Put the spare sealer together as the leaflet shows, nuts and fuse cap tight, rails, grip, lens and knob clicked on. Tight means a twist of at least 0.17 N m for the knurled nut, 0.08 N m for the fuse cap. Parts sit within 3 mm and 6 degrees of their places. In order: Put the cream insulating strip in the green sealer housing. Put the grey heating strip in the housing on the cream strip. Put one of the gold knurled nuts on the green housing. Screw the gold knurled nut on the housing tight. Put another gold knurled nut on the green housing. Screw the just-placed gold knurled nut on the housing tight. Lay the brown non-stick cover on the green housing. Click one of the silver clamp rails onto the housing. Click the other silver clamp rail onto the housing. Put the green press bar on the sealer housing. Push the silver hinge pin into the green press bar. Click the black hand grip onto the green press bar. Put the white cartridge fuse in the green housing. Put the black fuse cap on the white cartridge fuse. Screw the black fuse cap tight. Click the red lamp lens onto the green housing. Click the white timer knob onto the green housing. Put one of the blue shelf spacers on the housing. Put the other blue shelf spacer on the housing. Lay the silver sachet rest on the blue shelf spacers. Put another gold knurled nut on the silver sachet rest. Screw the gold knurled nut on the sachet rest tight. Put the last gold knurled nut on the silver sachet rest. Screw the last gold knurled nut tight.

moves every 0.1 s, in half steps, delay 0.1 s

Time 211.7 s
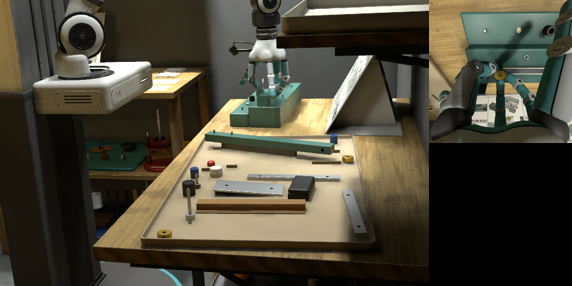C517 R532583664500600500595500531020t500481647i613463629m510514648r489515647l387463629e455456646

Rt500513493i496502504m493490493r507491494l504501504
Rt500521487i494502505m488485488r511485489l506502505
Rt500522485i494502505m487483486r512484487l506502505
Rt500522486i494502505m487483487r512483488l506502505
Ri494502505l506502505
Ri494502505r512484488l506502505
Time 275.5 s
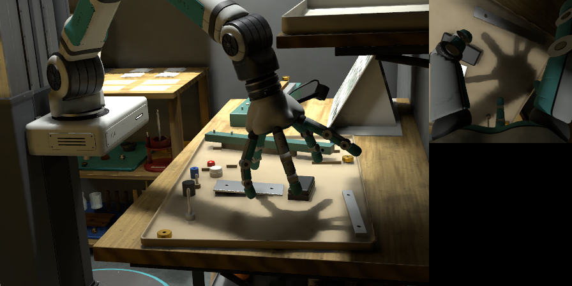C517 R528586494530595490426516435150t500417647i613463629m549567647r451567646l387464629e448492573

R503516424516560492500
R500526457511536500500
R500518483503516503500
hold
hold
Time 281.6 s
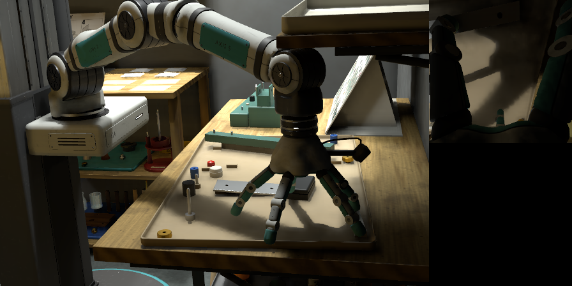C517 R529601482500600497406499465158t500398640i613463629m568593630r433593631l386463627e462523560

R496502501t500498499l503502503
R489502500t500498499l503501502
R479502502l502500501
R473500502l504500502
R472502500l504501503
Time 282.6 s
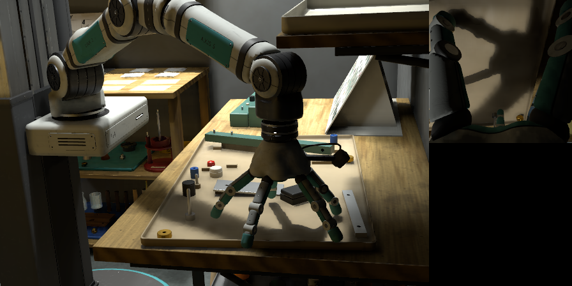C517 R519601482499600497406498465158t500394638i613463629m568593630r433593631l390466631e457513561

R474494499l498497498
R483480500498500494500
R494464502496500489500
R497456503497500486500
R496462501498500488500
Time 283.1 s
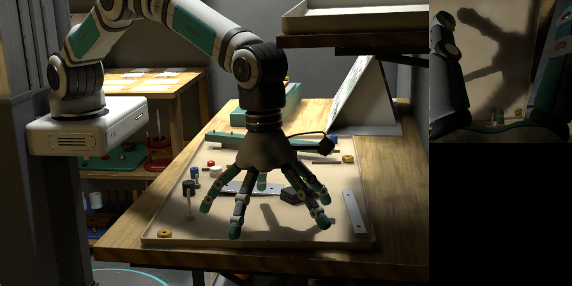C517 R516596482504600495406502465158t500394638i613463629m568593630r433593631l388464629e453507563

R498476501
hold
hold
hold
Rt500513508m488484514r511485513l500500501
Rm488483514r512484513
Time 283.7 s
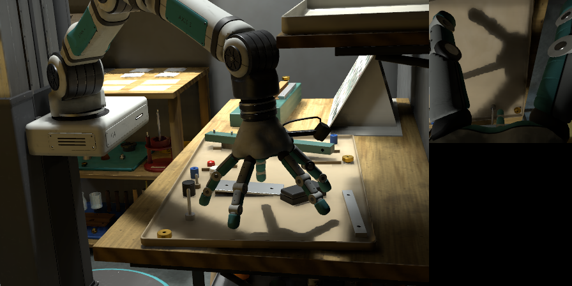C517 R516593482508599494407506465158t500394638i613463629m568593630r433593631l388464629e451503564

Rl499500500
Rt500505502m492489507r508489507
hold
Rt500502501r503496503
Rt500502500m498498501
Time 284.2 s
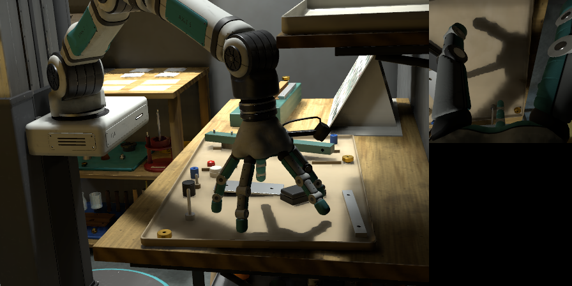C517 R516593482508599494407506465158t500408646i613463629m555575645r446575645l387463629e451503564

hold
Rt500501500
R499496503499496498500t500502500m498498500r501498500
R506494504497478497500t500505500m496495500r503495500
R514492508493458494500t500509500m495493500r505493500
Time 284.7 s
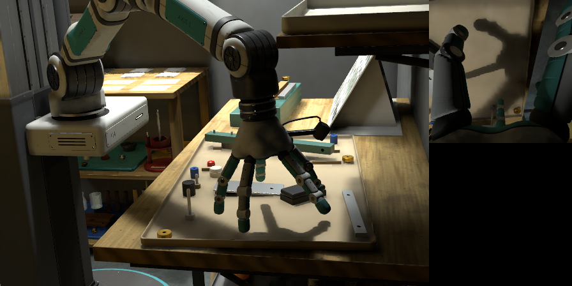C517 R517592482510599494409506458158t500412647i613463629m551571646r448571647l387463629e451502565

R521490511490434491500t500510500m494492500r506492500
R528484513486416491500t500510500m494492500r506492500
R531484514479410491500t500508500m494491500r506491500
R531486514477410490500t500506500m494491500r506491500
R531484514475410490500t500506500m493490500r507491500
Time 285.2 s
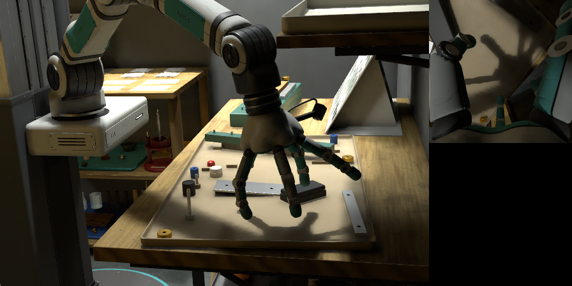C517 R525589485524597491463500407129t500426647i613463629m542558646r457558647l387464629e450499568

R531484514473412491500t500506500m493490500r507491500
R532486516470414490500t500507500m493490500r507491500
R533486513467414491500t500507500m493491500r507491500
R531486514463416493500t500508500m493491500r507491500
R531486514463418493500t500508500m493490500r507491500
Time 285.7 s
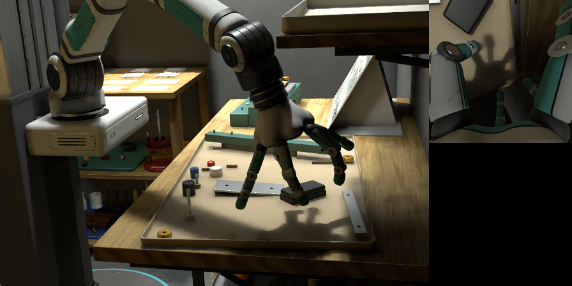C517 R534586488539591489542472414100t500436647i613463629m532544647r467545647l387464629e449496570

R531486514460420492500t500509500m497496500r506491500
R534488510457420493500t500508500m497496500r503496500
R548494507459430494500t500509500m498497500r502496500
R568506499468446495500t500510500
R576516492477466496500t500503499i500500501r503496499
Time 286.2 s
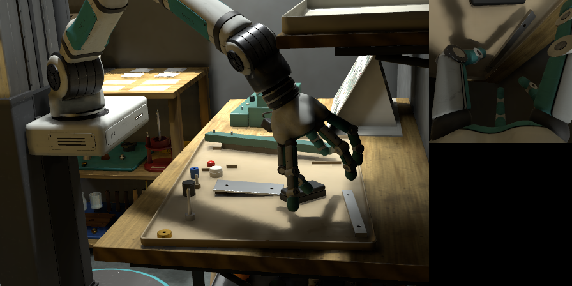C517 R548584490552585488580447472079t500450647i613463629m527537647r473537647l387464629e452498570

R565518490489484498500t500509498i496501503m494491498r506491498l502501502
R542510492497496499500t500502500i500500501m499500500r500500499l500499500
R518502495t500504500m498497500r501499500l501500500
Rt500500501i503499498m502504501r497504501l499499499
R497498503i503499497l499500499
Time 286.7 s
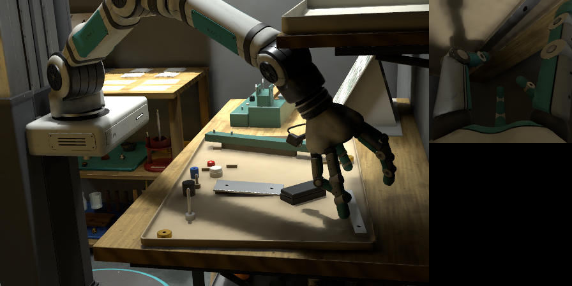C517 R558587488553584487582446480070t500455646i610464631m525534646r475534646l389464630e458506567

hold
Rm501501500
R502502499
R510510494
R519516493
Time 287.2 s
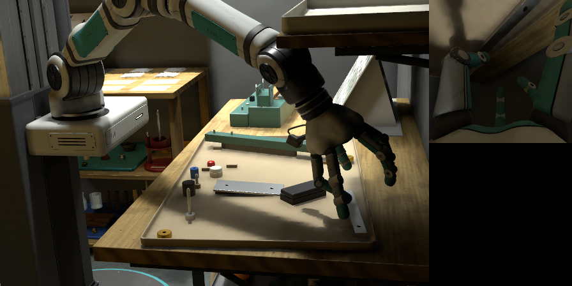C517 R559589487553584487581445480073t500455646i613463629m526536647r474536647l388463629e459508567

R521514494
R522508496
R520508497
R516510498
R508512499
